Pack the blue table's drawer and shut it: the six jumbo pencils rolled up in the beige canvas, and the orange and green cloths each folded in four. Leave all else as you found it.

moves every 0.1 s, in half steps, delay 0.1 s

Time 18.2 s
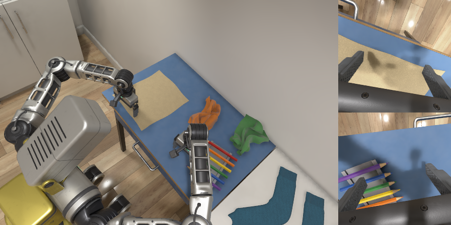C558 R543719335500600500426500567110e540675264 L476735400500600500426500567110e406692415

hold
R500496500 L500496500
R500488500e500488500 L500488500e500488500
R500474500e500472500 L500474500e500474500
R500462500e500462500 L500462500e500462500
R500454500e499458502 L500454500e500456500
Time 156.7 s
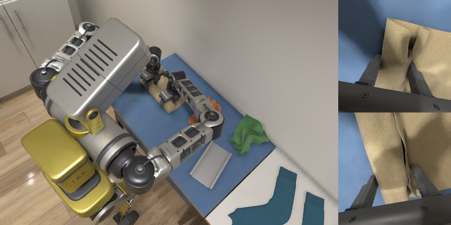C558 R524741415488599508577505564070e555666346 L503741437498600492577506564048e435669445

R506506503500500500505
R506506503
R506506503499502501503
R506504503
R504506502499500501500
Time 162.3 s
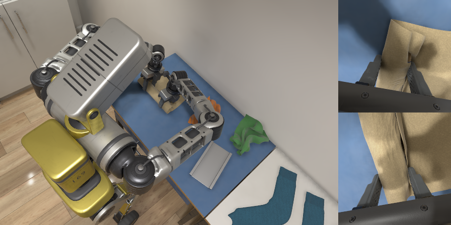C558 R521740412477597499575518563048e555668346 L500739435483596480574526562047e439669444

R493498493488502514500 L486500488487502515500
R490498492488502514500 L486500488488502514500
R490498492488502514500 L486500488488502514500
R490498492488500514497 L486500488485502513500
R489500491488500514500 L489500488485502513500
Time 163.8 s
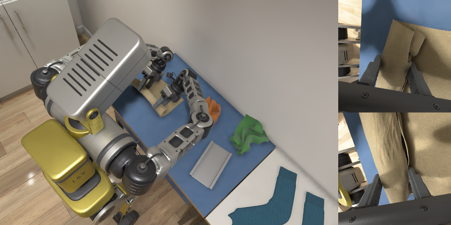C558 R512736404441575470558565549047e548678351 L491736428451573453556568547046e451675437

R488502490487502515500 L488502490488500514500e517502489
R488502490488502514500 L491504490490500512500e516506488
R489502491487500515500 L489504491490500512500e519510488
R488502490487500515500 L489504491488500514500e519510485
R486504491487500515500 L488504490488500514500e525500486
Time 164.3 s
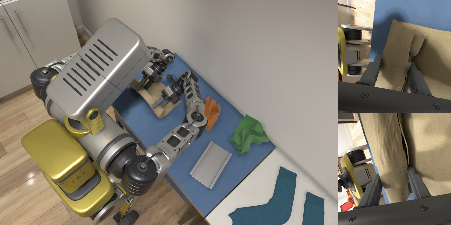C558 R509735402431562462548578540046e544682353 L489735425442561446547579539046e456676434

R488504490488500514500 L489504491490500512500e526490484
R490504492490500509500 L492506494491500508500e525490486
R493504495493500507500 L496506496494500505500e520494487
R494506497496500504500
R497506497
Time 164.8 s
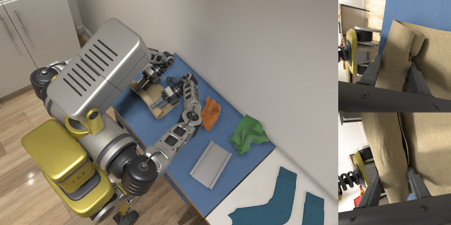C558 R507735401426553458541584534046e540684355 L487735424438553442541585534046e462673430

L499506499500500500500
hold
L499506499500500500503
L499504499
L499504499501500499514
L497498497
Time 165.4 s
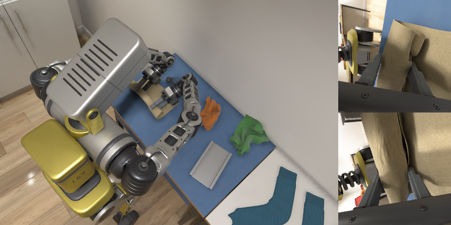C558 R507734400426553458541585534046e540685355 L487733424438553442541585534061e462672431

L496500498502500496508
L497498500508500490500
L503502503514500482507
L507502505517500480500
L508506506518500478505
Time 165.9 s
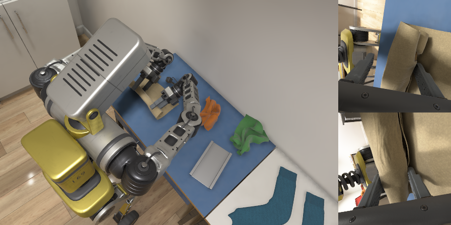C558 R507735400426552458541585534046e540685355 L487733424444564448550577541074e456664436

L510504508518498478500
L508504509518498478506
L507502507518500478500
L507504505517500477500
L506504503517500477500
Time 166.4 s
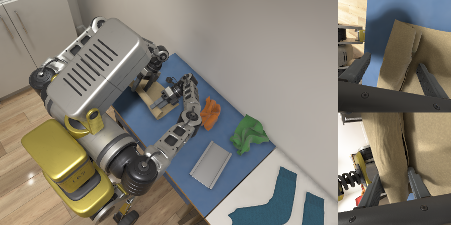C558 R507734400426552458541585533046e540685355 L489733425460582460564557552085e447655441

L503506503517500480500
L499508501518500481500
L499506501517500480503
L500504500517500480500
L500506500517500480500
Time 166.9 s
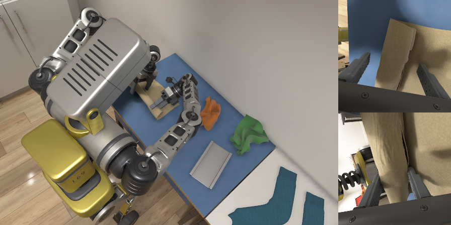C558 R507735400426552458541585533046e540685355 L489735426477594475573534560088e438649443

L500506500518500478500
L499506501518500478500e466490507
L499504499517500480500
L500504500517500480500e470500506
L500504500517500480500e464508508
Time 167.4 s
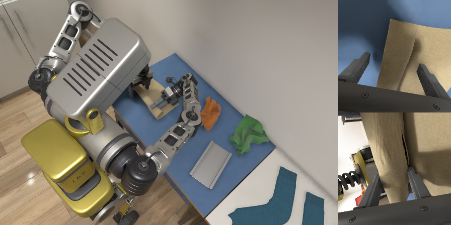C558 R507735400426552458541585534046e540685355 L489736425497600491577507563088e429646445

L500504500517500480497e464512508
L500502500516500480500e464518508
L499500499517500480497e466524507
L497500500517500480500e463526507
L497500500517500480497e464530505
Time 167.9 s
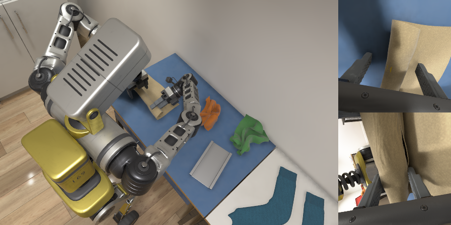C558 R507735400426552458541585534046e540685355 L488737425516599506576484563082e421649447

L500498500517500480500e470534503
L503500500518500478497e470538503
L503500500518500478500e464556503
L503500503517500480497e456576497
L503500506515500484500e466568493
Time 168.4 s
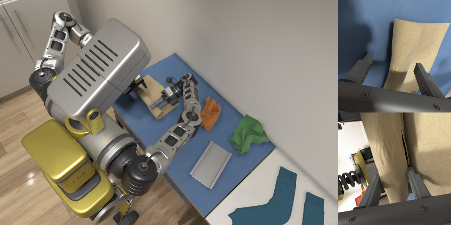C558 R507734400426552458541585534046e540685355 L489736425535591521571459558073e412660448

L503502506510500488497e476548492
L503502503506500492500
L500500500503500497497
hold
L500502500500500500497
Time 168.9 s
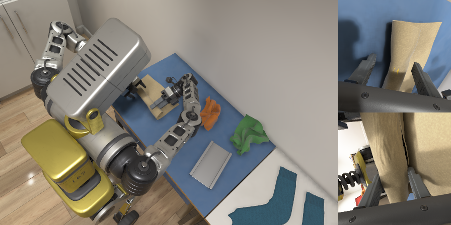C558 R507735400426552458541585534046e540685355 L489736426542586528567450555067e406671446

hold
L500500500500500500497
hold
L501500501500500500497
L501502501
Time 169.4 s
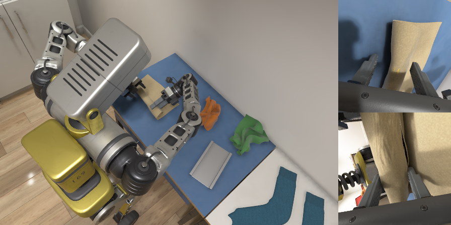C558 R507735400426552458541585534046e540685355 L489736426542586528567450555058e406671446

L503504503499500501497e500512497
Le497514497
L503502503500500500497
L504502502e497516497
L504502502500500500497e497516497
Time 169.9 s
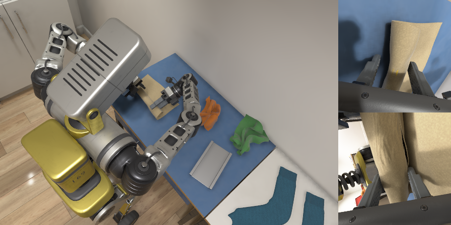C558 R507735400426552458541585534046e540685355 L490737426542586528567450555052e405674446

L503504503500500500500e497512497
L503504503500500500497e497512497
Le497512497
L501502501500500500497
L503502503
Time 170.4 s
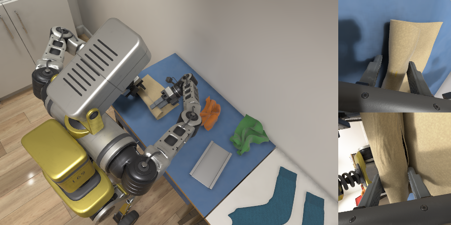C558 R507735400426552458541585534046e540685355 L490737427542587528567450555043e405677445

L503502503500500500497
L503504503
L504504502500500500497
hold
L501502501500500500497
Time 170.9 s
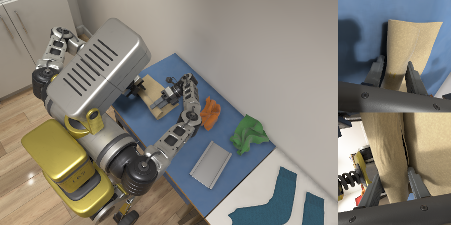C558 R507735400426552458541585534046e540685355 L491738427542587528567450555037e405678445

hold
L501502501500500500497
hold
L500500500500500500497
hold
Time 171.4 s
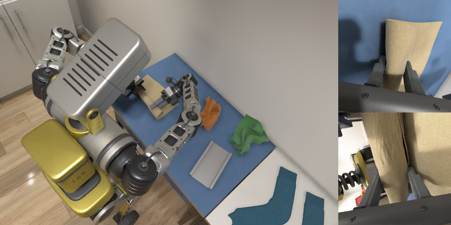C558 R507734400426552458541585533046e540685355 L491738427542586528567450555028e405678445

L500500500500500500497
hold
hold
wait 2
R499504499501500499503
R497500497501500499516
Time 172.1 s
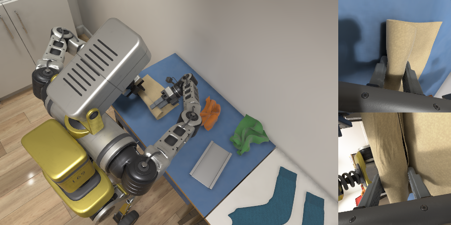C558 R507735400426552458541585534046e540685355 L491738427542586528567450555027e405678445

R497492497
R499498499503500494507 L501502501500500500497
R501498499508500488500 L501500501500500500508
R504502502515500481507
R507500505518500478500 L501498501500500500508
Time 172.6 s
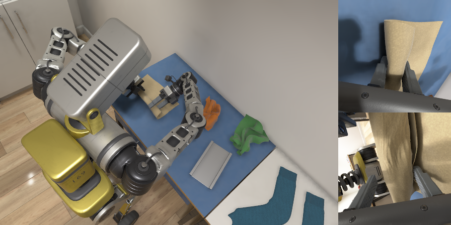C558 R507732400429559460546581538074e546681351 L491738427542586528567450555025e405678445

R507504505518500478505
R508502506517500480500 L500500500500500500508
R507504505517500480505
R505502506518500478500e520470487
R504504504518500478500
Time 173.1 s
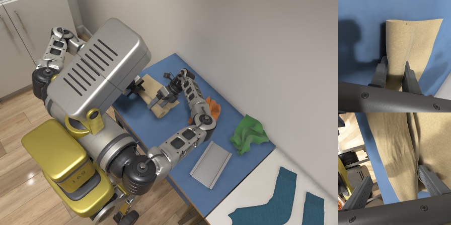C558 R508733401444578472561562550085e553675347 L491738427542586528567450555024e405678445

R503504503517500480500
R503506500517500480500
R500506500517500480500
R500506500518500481503
R499506499518500481500
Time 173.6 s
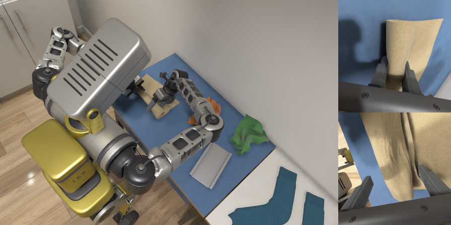C558 R509734402459590484570542558085e556670344 L491738427542586528567450555024e405678445

R500504500518500478500
R500504500518500478500
R499504499517500480500
R499504499517500480500
R500504500517500480500
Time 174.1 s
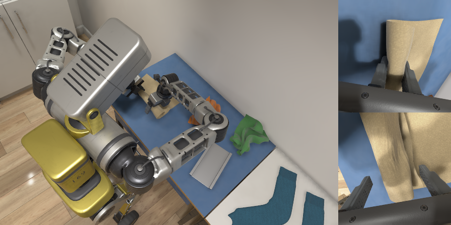C558 R509736402480598502576514563088e558663342 L491738427542586528567450555024e405678445

R500504500517500480500
R499502499517500480497
R499500499518500478500
R500500500518500478497
R499500501517500480500e488480514
